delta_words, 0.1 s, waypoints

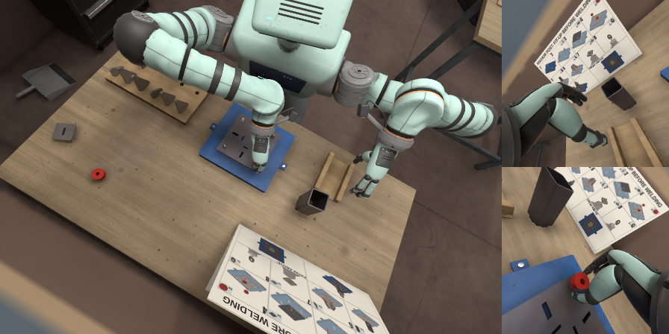R 96 627 213, 0 100 0, -11 0 -99, 17, tips 13 19 104, 13 61 105, 5 38 53. L 323 508 148, 0 100 0, 21 0 98, 68, tips 13 1 104, 17 -79 105, 3 -80 105. Base. Camera 690, 11 95 30, 99 -12 0

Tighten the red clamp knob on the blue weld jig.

R up 1 away 1 open 7t492496500i507503500m500500501 L right 0 ccw 1 close 1t500500500i500500500m500499500 B500500500
